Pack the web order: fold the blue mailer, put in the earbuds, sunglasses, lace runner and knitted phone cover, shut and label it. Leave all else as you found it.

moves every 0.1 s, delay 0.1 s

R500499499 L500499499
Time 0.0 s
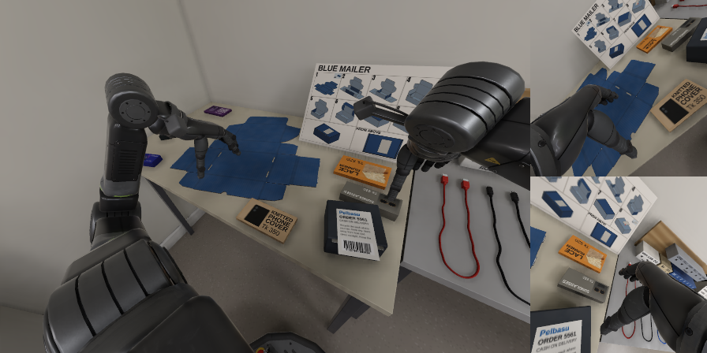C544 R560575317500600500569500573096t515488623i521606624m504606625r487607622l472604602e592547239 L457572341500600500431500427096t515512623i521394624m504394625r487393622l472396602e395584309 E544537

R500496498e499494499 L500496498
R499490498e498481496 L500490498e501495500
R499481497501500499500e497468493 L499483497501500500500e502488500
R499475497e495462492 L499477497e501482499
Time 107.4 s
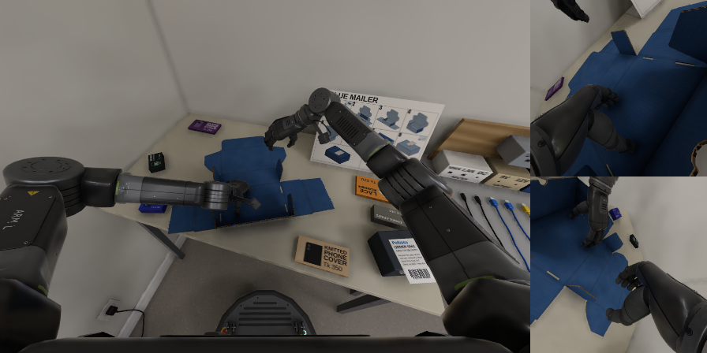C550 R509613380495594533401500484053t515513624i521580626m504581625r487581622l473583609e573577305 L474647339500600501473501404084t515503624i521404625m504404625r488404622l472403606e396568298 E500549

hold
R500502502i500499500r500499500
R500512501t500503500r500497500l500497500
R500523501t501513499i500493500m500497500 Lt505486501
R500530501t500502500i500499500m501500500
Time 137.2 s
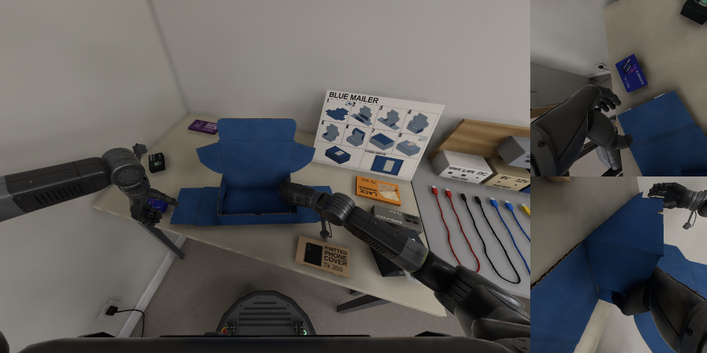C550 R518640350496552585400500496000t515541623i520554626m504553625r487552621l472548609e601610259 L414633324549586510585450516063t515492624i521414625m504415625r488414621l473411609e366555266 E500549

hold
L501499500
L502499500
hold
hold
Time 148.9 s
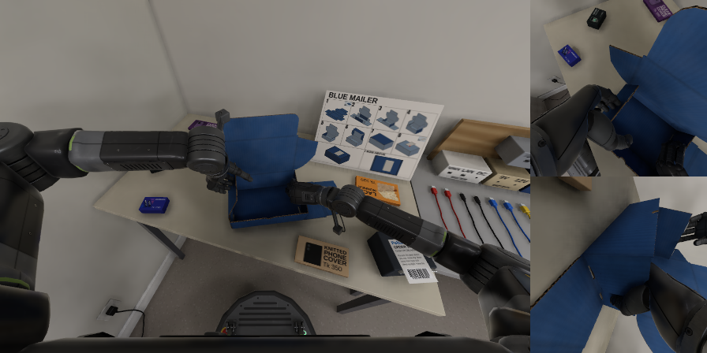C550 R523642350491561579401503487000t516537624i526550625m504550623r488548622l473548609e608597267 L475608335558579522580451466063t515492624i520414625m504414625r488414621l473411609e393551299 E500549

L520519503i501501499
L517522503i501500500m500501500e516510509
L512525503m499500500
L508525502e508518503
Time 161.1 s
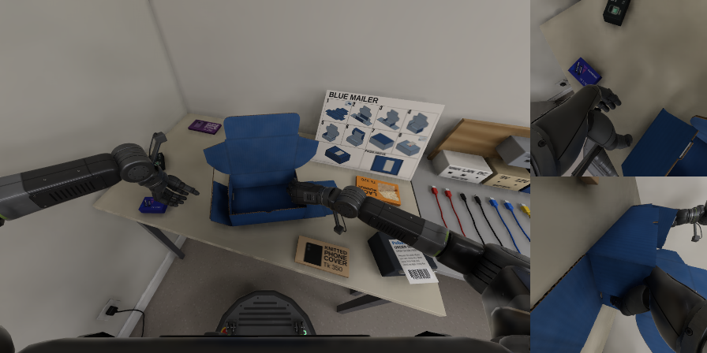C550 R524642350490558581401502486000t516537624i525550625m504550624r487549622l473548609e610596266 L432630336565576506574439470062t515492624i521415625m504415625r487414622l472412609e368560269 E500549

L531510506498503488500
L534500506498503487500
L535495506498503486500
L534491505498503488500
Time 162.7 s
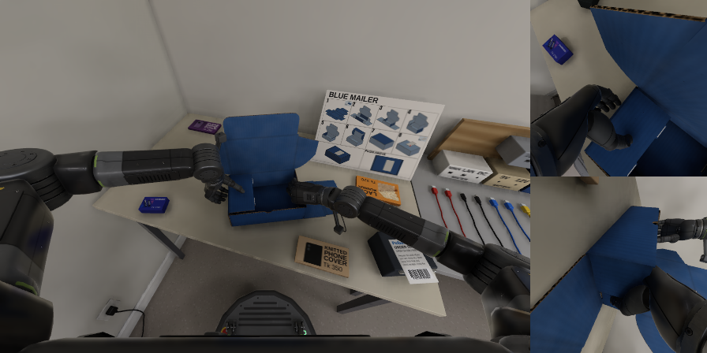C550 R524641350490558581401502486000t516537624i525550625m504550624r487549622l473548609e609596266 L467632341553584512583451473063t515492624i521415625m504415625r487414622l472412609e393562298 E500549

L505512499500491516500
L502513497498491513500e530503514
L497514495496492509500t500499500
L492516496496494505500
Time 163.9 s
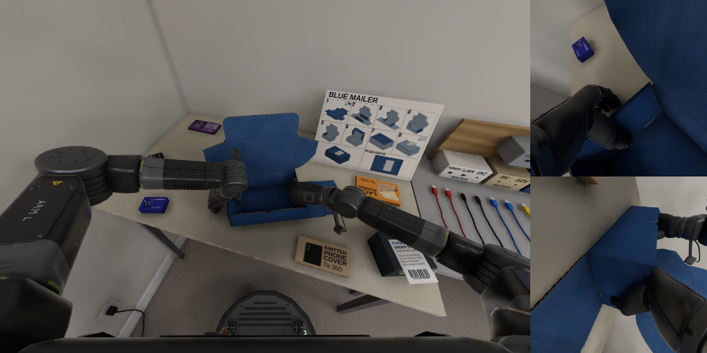C550 R524642350490558581401502486000t516537624i525550625m504550624r487549622l473548609e609596266 L462644338527595516596475490064t515493625i521415625m504415625r487414622l472412609e406567304 E500549

L500500500500499500500t499502500i500503500m500503500r500503500l500503500
Lt500503499i500505500m500505500r500505500l500505500
L500501500t500503499i500505500m500505500r500505500
Lt500501500i500505500m500505500r500505500l500504500
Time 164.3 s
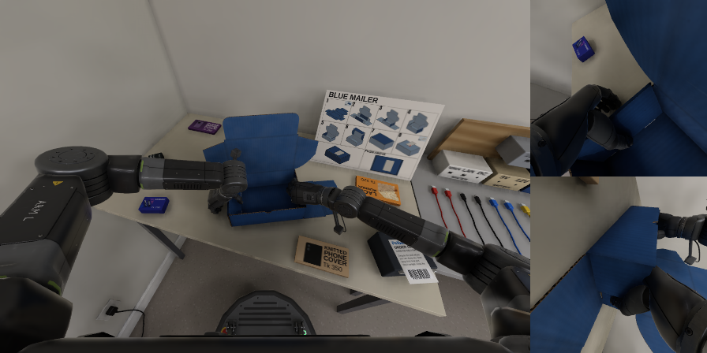C550 R524642350490558581401502486000t516537624i525550625m504550624r487549622l473548609e609596266 L462644338527595516596475491063t515495625i521417625m504417625r487416622l473415609e406567304 E500549

L501501500i500505500m500505500r500505500l500505500
L501501500i500505500m500505500r500505500
Lt500499500i500505500m500505500r500505500l500504500
Ri494486493r501495498l500499500 L500501500i500505500m500505500r500505500l500504500
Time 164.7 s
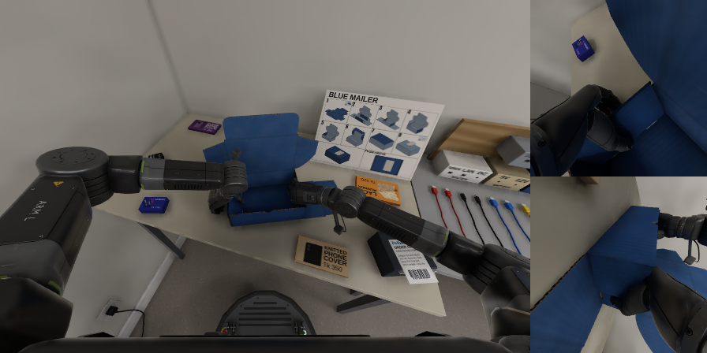C550 R524642350490558581401502486000t516537624i525550625m504550624r487549622l473548609e609596266 L462645338527595516596475491060t515498624i521423625m504423625r488423622l473421609e406567304 E500549

L500501500i500505500m500505500r500505500l500505500
L500501500t500499500i500505500m500505500r500506500l500504500
L500501500i500505500m500505500r500506500l500505500
R502507499503499501500 Li500505500m500505500r500506500l500505500
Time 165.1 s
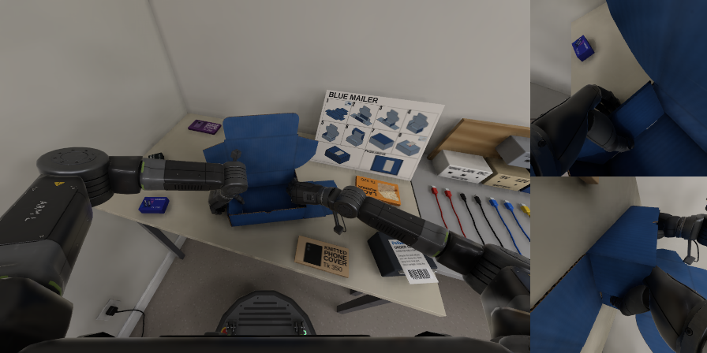C550 R524642350490558581401502486000t516537624i526549625m504550624r487549622l473548609e609596266 L462645338527595516596475491054t516499624i521430625m504430625r488429622l473426609e406568304 E500549

L500501500i500505500m500505500r500506500l500505500
Li500505500m500505500r500506500l500505500
Rt502527489m500496498 Li500505500m500505500r500506500l500505500
Li500505500m500505500r500506500l500505500
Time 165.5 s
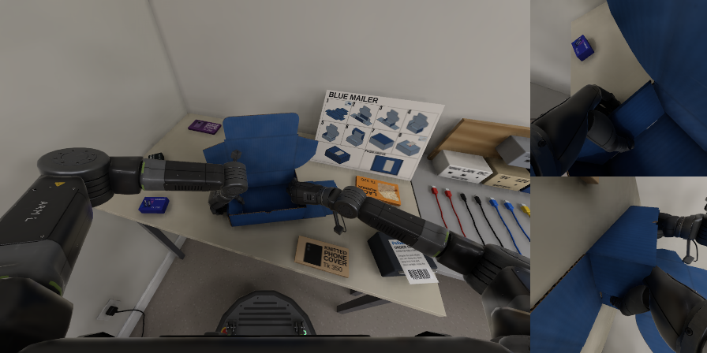C550 R524641350490557581401502486000t516537624i526549625m504550624r487549622l473548609e609596266 L462646338527595516596475491049t516499624i521436626m504436625r488437622l473432609e406568304 E500549

Li500506500m500505500r500506500l500505500
Li500506500m500505500r500506500l500505500
Li500506500m500505500r500506500l500505500
Li500506500m500505500r500505500l500505500
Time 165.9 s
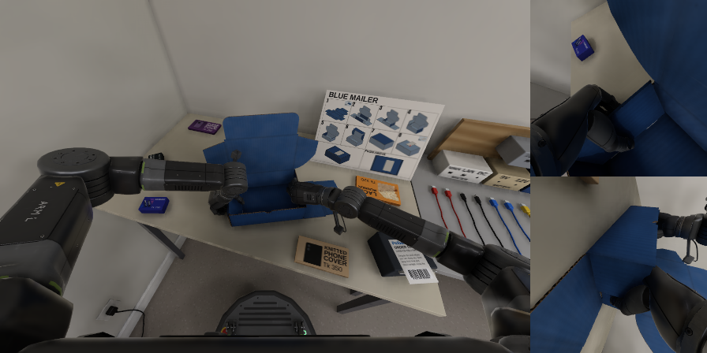C550 R524641350490557581401502487000t516537625i526549625m504550624r487549622l473548609e609596266 L462646338527595516596475491042t516499624i521443626m504442625r487444622l473439609e406568304 E500549

Li500501499m500505500l500505500
L501500500t499493500i500503498m500500499r500503499l500507500
Lt500487501i499506498m500500499l500506500
Lt500482500i499509497m500502498
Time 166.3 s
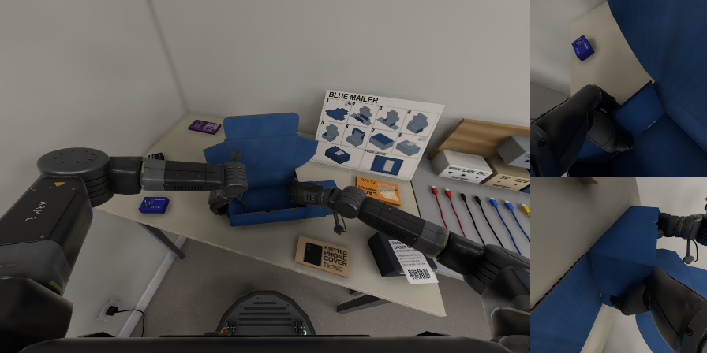C550 R524641350490557581401502487000t516537625i526549625m504550624r487549622l473548609e609596266 L462646338527595516596475491037t516498624i521445626m504447625r487449622l473445610e406568304 E500549

Lt501484500i499511496r500501500
Rr501495497l501499499 Lt501481498i499514495m500507499r500502500l500502500
Li498519494m500511499
Lt500487498r500502500
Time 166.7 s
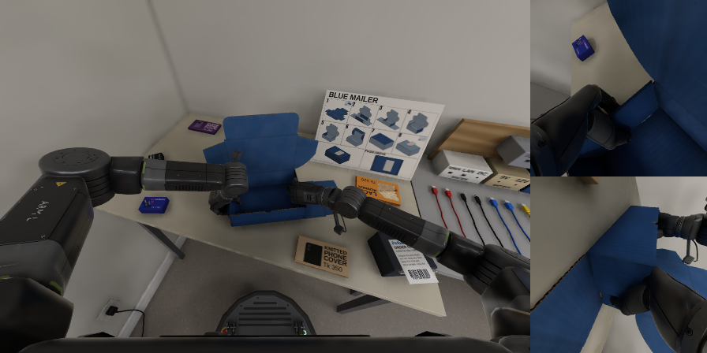C550 R524641350490557581401502487000t516537625i526549625m504550624r487549622l473548609e609596266 L462646338526595516596475491022t516485625i521446626m504448624r487451621l473449609e407568304 E500549

Li497515494m501509497
Li492514494
hold
L502501500503501498500t500491499i494517493m501507496
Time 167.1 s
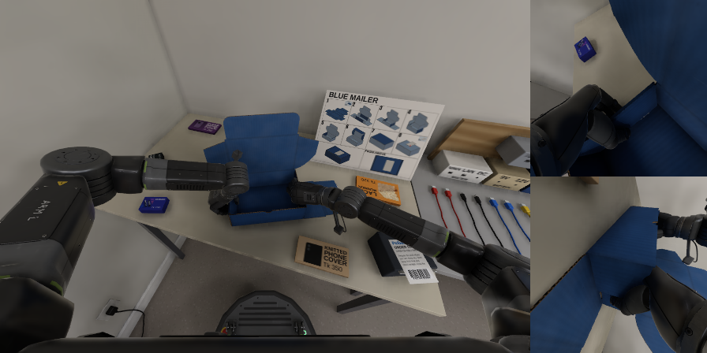C550 R524641350490558581401502487000t516537625i526549625m504550624r487548622l473548609e609596266 L462645338524596515597477492015t516480624i525449626m503452626r487453621l473451609e407568304 E500549

L502502501508501498500e495507496
L502502502512501499500i497514494m501508495e492522490
L502502503514501499500e490535485
L502503503515501499500i497512495e491539482
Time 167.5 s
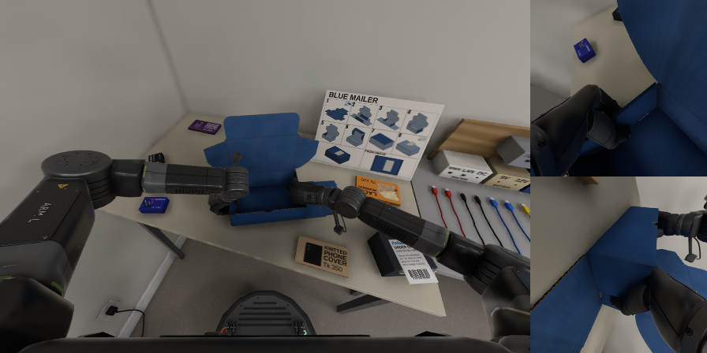C550 R524642350490558581401502487000t516537625i526549625m504550624r487548622l473548609e609596266 L462645339523595523597479489014t517480624i523450626m503453625r487453621l473451609e406571303 E500549

L501504502516501499500t498492499i500515494m503508496e493537481
L501504502517501500500t497492499i500512495e495533481
L501505502517501500500e496531482
L501506501514501499500t495492499i502510497e496525484
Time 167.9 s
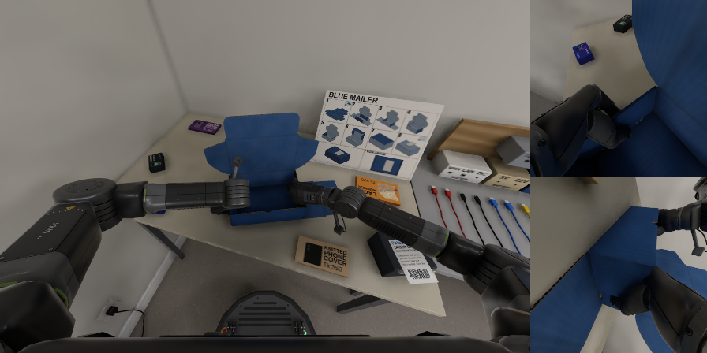C550 R524642350490558581401502487000t516537625i526549625m504550624r487548622l473548609e609596266 L461645340521590539598483486013t519480624i518451625m506453625r487453621l473451609e404584297 E500549

Lt497489498i499510496m498505497
L502507499504502497500
L502507498498502497500e496510491
L501506497492502496500t497492499i499512495m500506497e496510491
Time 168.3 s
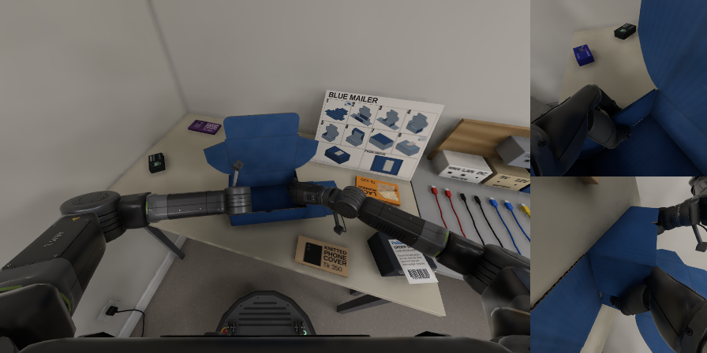C550 R524642350490558581401502487000t516537625i526549625m504550624r487548622l473548609e609596266 L461644341520586546598485486012t519479623i520450625m504452625r487453621l473451609e404589294 E500549

L502506497490502496500
L502505496489502496500
L502505496487502496500
L502504497486502496500e499495503
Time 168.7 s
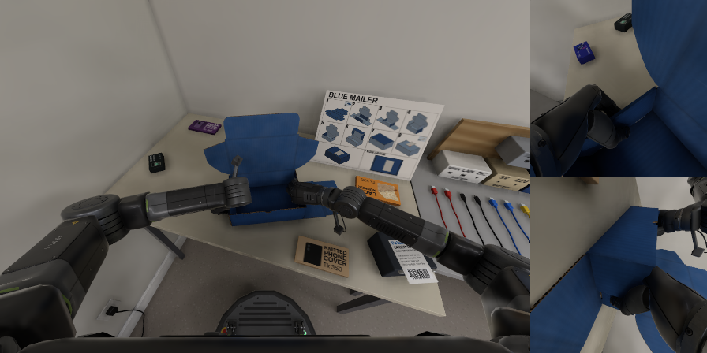C550 R524642350490558581401502487000t516537625i526549625m504550624r487548622l473548609e609596266 L462645340522591534597481488012t517478623i519450625m503452626r487453621l473451609e405591293 E500549

L502504497485502496500e499492505
L502503497488501496500
L502503497493501497500
L502503498
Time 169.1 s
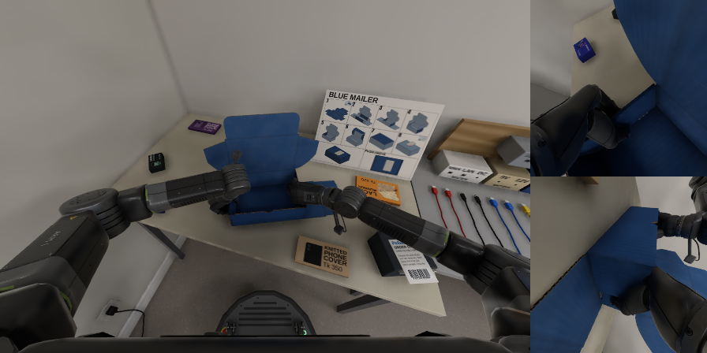C550 R524641350490558581401502487000t516537625i526549625m504550624r487548622l473548609e609596266 L462645339524595518597477491012t517478623i519450625m503452626r487453621l473451609e405589295 E500549

Lm501507496
hold
L502503498500501498500
L501503499504501499500
L501503500509501499500
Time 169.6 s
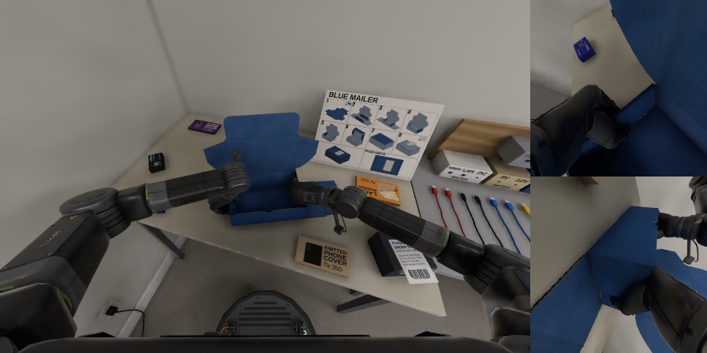C550 R524641350490557581401502486000t516537625i526549625m504550624r487548622l473548609e609596266 L462645338525595517597477491012t517478623i519450625m503452625r487453621l473451609e405589295 E500549

L500503500512501500500
L500504501514500500500
L499504502515500500500
L499505502515501499500
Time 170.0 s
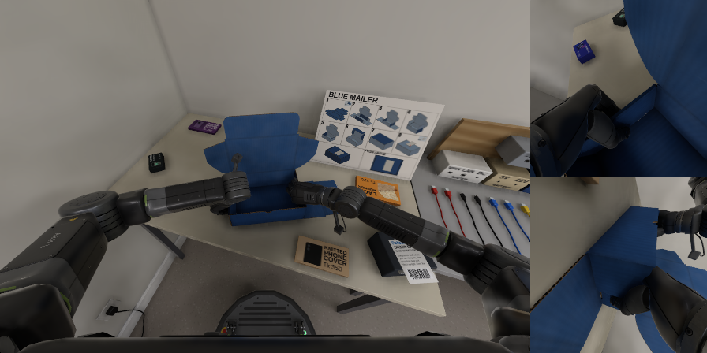C550 R524641350490557581401502487000t516537625i526549625m504550624r487548622l473548609e609596266 L462645339522593530597480488012t517479623i519450625m503453625r487453621l473451609e404590294 E500549

L498506502515502500500t496492499m502507497
L498506501516501500500e495515487
L497508501517501500500t498491499m502505498e495520483
L497508500517502500500e494517484
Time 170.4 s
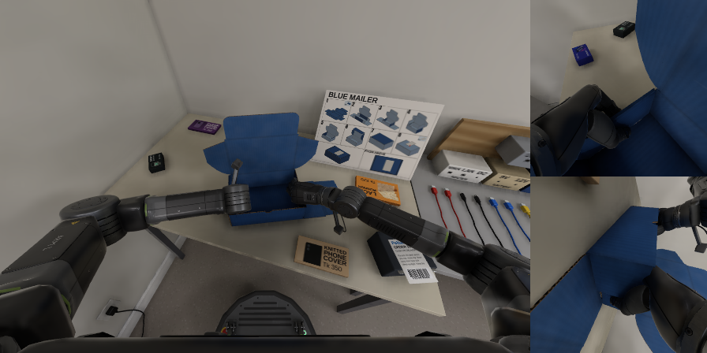C550 R524641350490558581401502487000t516537625i526549625m504550624r487549622l473548609e609596266 L461644341520587546598485485013t518479624i519451625m504453625r487453621l473451609e404592292 E500549

L497509499512502499500
hold
Rt502528488l499499500 L498510498500502498500
L498509497495503497500
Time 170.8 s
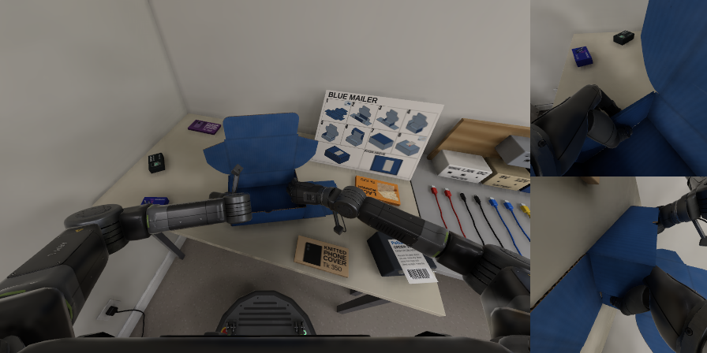C550 R524642350490558581401502487000t516537625i526549625m504550624r487549622l473548609e609596266 L461644342519581555598488484013t521479624i519451625m505452626r487453621l473451609e404596290 E500549

L499509496492503496500
L499508496490502496500
L499507496488502496500
L500506497487502496500
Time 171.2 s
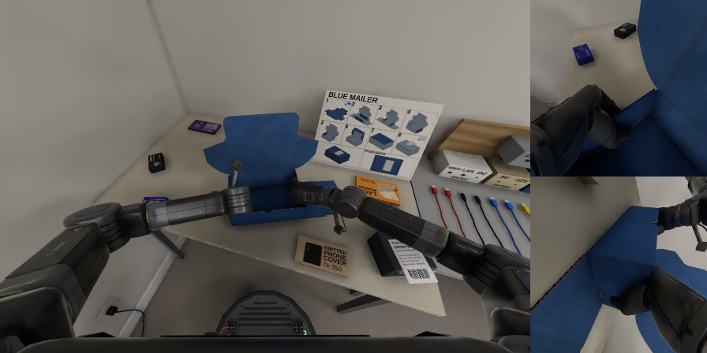C550 R524641350490558581401502487000t516537625i526549625m504550624r487549622l472548609e609596266 L461644341520587545598484486013t519479624i519450625m505452626r487453621l473451609e404595290 E500549

L500505497486502496500
Ri493486493l501499499 L501504497486502495500e498495503
L501504497485502495500t500491498
L502503498486502496500
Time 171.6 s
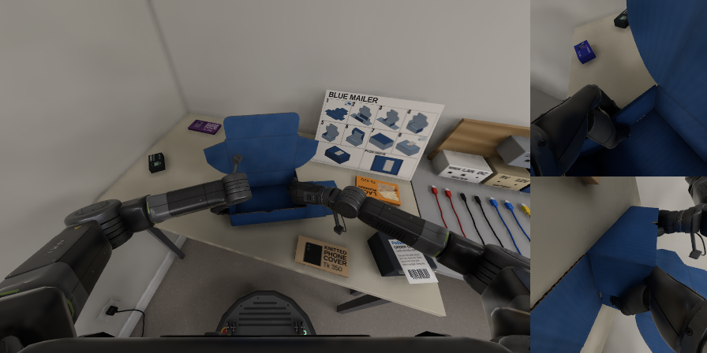C550 R524641350490557581401502487000t516537625i526549625m504550624r487548622l472548609e609596266 L462645339522593529597480489012t517478624i519450625m505452626r487453621l473451609e405594292 E500549

L502503498490501496500
Lt501493499m500507496
hold
hold
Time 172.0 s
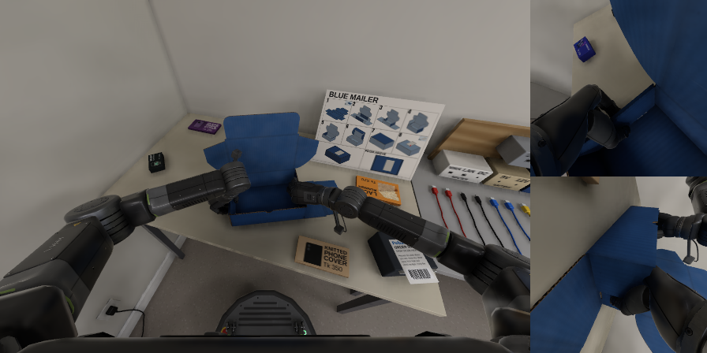C550 R524641350490557581401502486000t516537625i527549625m504549624r487548622l473548609e610596266 L462645338525595517597476491011t518477623i519450625m505452626r487453621l473451609e406593293 E500549

Lt501484497i500517493m500509495
Lt502475493i499521490m501511494
L502504499498501500500
L503505499498501502500i498522489
L503506500499501502500m503510494
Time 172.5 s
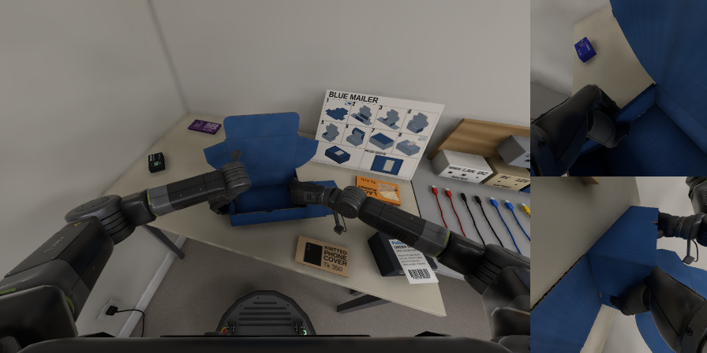C550 R524641350490557581401502487000t516537625i527549625m504549624r487548622l473548609e609596266 L462645338523596516597478492006t520473622i521451625m502454625r487453621l473451609e407593293 E500549

L503506500499501502500
L504507500498501502500
Ri493485493l501499500 L504508500498501502500
L503504499500501496500
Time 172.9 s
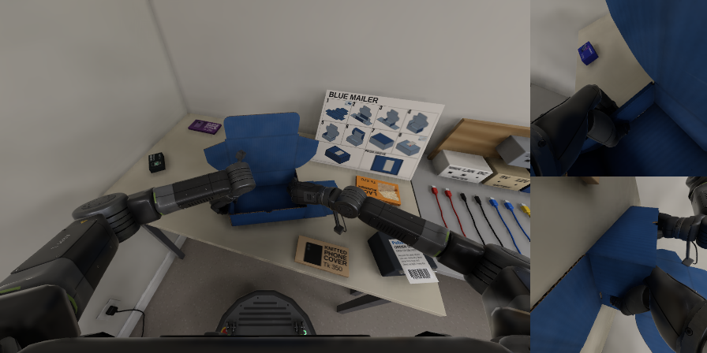C550 R524641350490557581401502486000t516537625i527549625m504549624r487548622l473548609e610596266 L462645338518597515598484491004t519472622i521453625m503455625r487453621l473451609e409593295 E500549

L502501499501500490500t499479493i498518491m502507496
R501507500 L502501499500500491500
hold
L502501499500501496500t499481494i497520490m503510495
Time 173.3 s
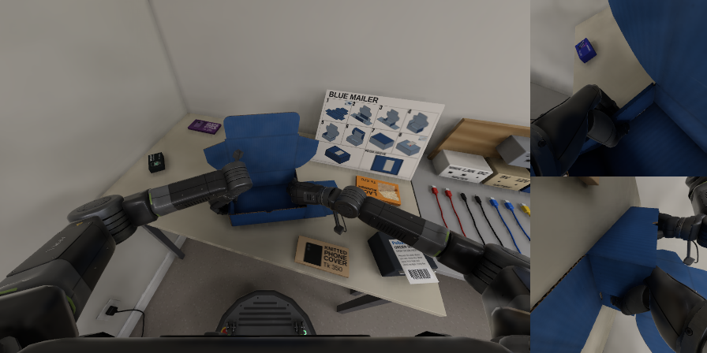C550 R524641350490558581401502486000t515538624i518550625m504550624r487549622l472549609e609596266 L462645338523596516597478492004t519472622i521451625m502454625r487453621l473451609e407593293 E500549

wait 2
Rt503527488i501483492l500499500 L502503500
L502505500500501495500
L502508500
Rt502527488i499485493r502495498l499499499 L502511500
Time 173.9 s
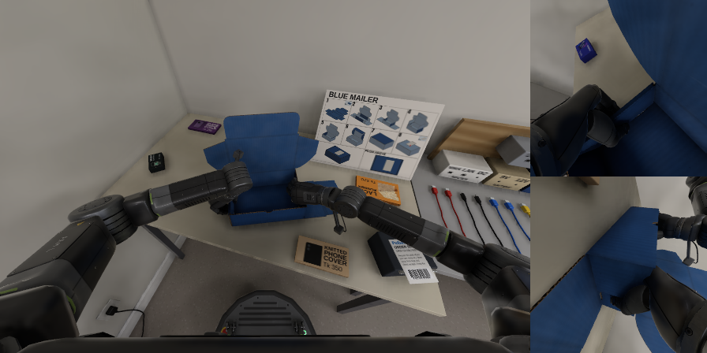C550 R524641350490558581401502486000t516538624i520550625m504550624r487549622l472548609e609596266 L462645338522596516597479492004t519472622i522452625m503454625r487453621l473451609e407593294 E500549

L502513499
hold
Ri499484493r501496498 L502514499
L502515499
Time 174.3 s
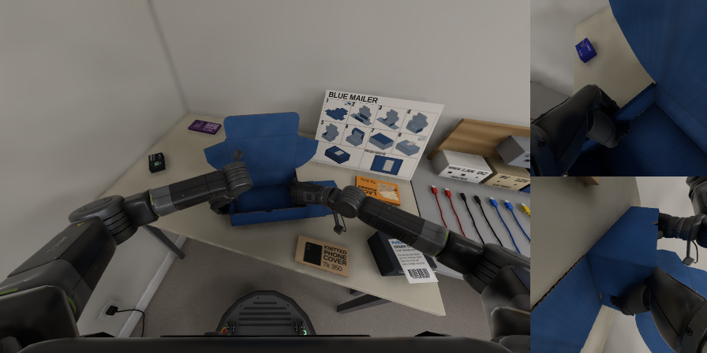C550 R524641351490558581401502486000t516538624i520550625m504550624r488549622l471549609e609596267 L462645339522596516597479492004t519472622i522452625m503454625r487453621l473451609e407593294 E500549

hold
Rt501527488i497487494r500497498
hold
hold
L502508499500502497500t498486496i497516492m502506496
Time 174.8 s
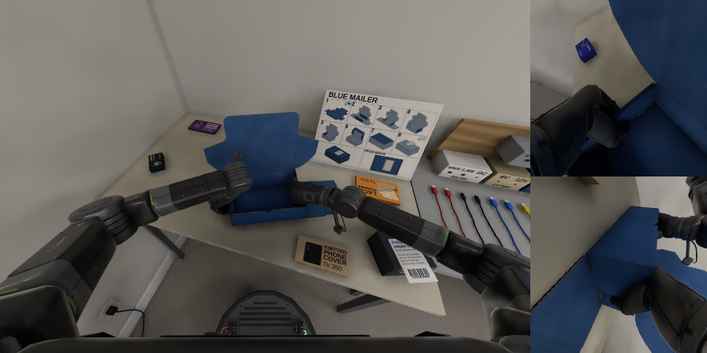C550 R524641351490557581401502486000t516538624i523550626m504550624r488549622l471549609e609596267 L462646339522596516597479492004t519472622i522452625m503454625r487453621l473451609e407593294 E500549

L503502499501502498500t498491498i498513494m502505497
L504501499502503501500t497494499i498512495
L506500499504504504500t497497500i500511496m501504498
Rt500526488l501499500 L507500499505505506500t498498500i501510496
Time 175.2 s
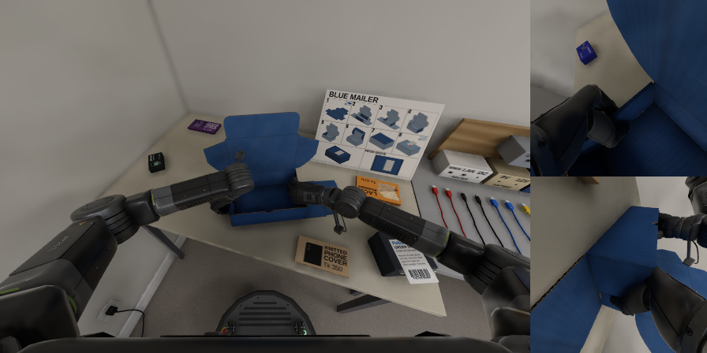C550 R524641350490557581401502486000t516538624i523550626m504550624r487549622l471549609e610596266 L462645338519597517598483490005t519473622i521452625m504454625r487453621l473451609e409593294 E500549

L508500500505505507500t497498500i497507497m500502499
L507500500505505508500t498498500m501500500
L507500499505505508500i498506498e512497506
L506500499505504509500m500499500e512492509
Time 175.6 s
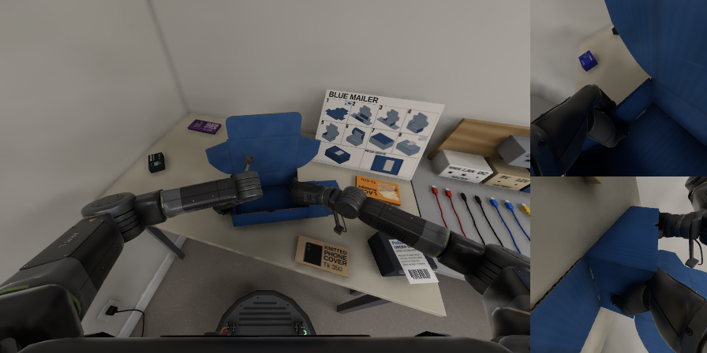C550 R524641350489557582401502486000t516539624i523551626m504550624r488549622l472549609e610596266 L463645338509597522598495483006t518475623i520453625m504455624r487453621l473451609e412593295 E500549

L507501500504504508500i500506498e513487512
L505501500503503505500t500499500e509490509
hold
Rt499525489i497485493r500498500 Lm500502499
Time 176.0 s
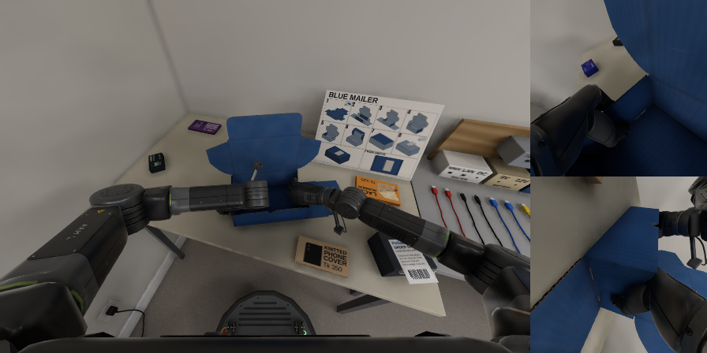C550 R524642350489556582401502486000t516539624i523551626m504550624r488549621l472549609e609596266 L464645338500596527598506480007t518475623i521451625m504454624r487453621l473451609e416589299 E500549

L503500500
hold
Rm501495497r501497499l501499499 Lt499499500
hold
Lt500498499
L502501501501502498500t500497499
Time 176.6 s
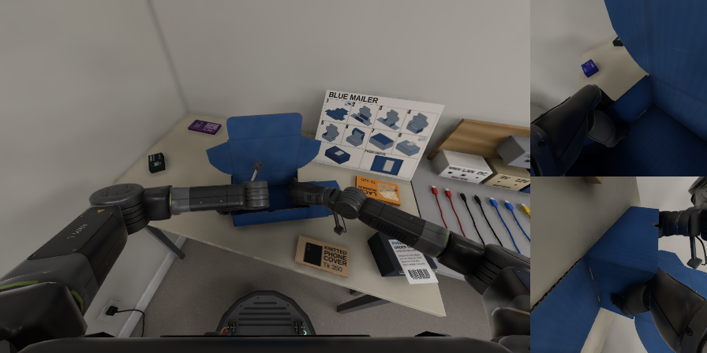C550 R524642350489556582401502486000t516539624i522551626m504550624r488548622l472548609e610596266 L464645338500596527598505479008t518476624i521451625m504455624r487453621l473451609e416589299 E500549

L501501501502503497500
L500501501503504497500m500501500
L499502501503504498500
L499502501502503497500
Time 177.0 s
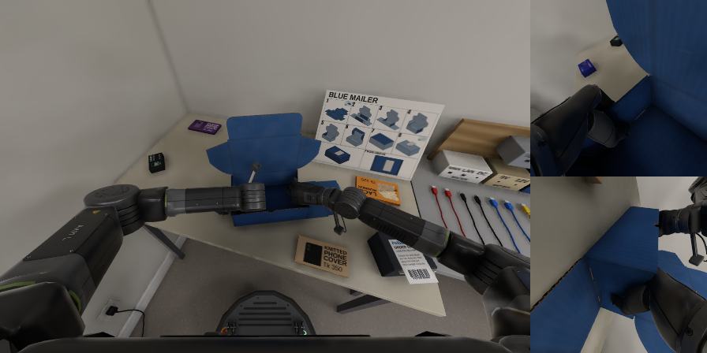C550 R524642350489556582401502486000t516539624i522551626m504550624r488548622l472548609e610596266 L464646338504595530597503476007t518476623i521452625m504456624r487453621l473451609e414589298 E500549

L499502501502503497500m501501500
L499502501502503497500i500505498
L498502501502503498500
hold
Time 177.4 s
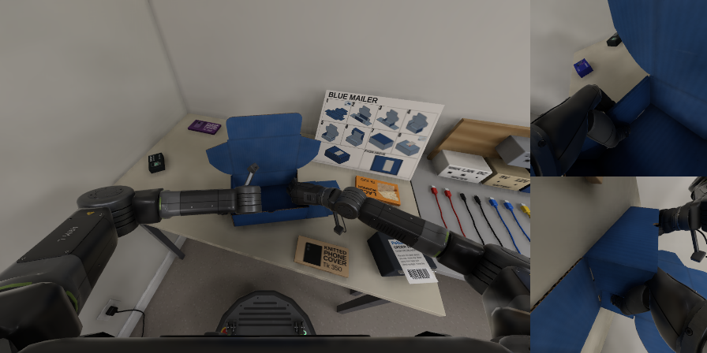C550 R524642350489556582401502486000t516539624i522551626m504550624r488548622l472549609e609596266 L463646339508594532596501473008t519477623i521452625m505456624r487453621l473451609e410589298 E500549

hold
Rt498524489 L499502501501499498500t499494499m500501499
L499502500501497498500t499492499i499506498
L500502500501496498500t499491498
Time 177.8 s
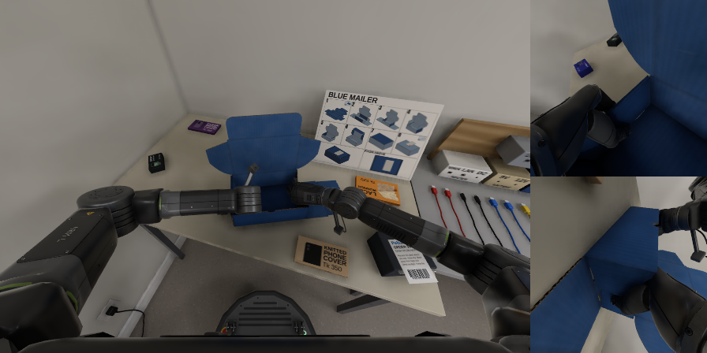C550 R524642350489556582401502486000t516539624i522551626m504550624r488548622l472549609e609596266 L463646339507595532597502474007t519477623i522453625m505457624r487453621l473451609e410589298 E500549

L500502500501496498500i499505498
L500502500501496498500
L500502500500496499500
L500502500500496499500
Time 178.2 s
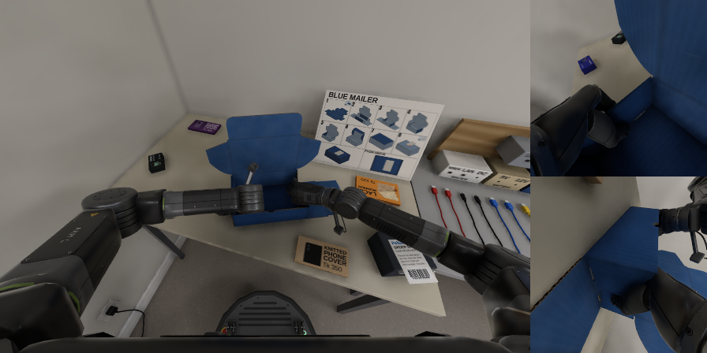C550 R524642350489556582401502486000t516539624i522551626m504550624r488548622l472549609e609596266 L463646338506594533598501480005t519475623i521452625m505457624r487453621l473451609e412590297 E500549

L500502500500496499500t500487497i499506497
L500502500500496500500
L500501500500495500500
L500501500500495500500e505498503
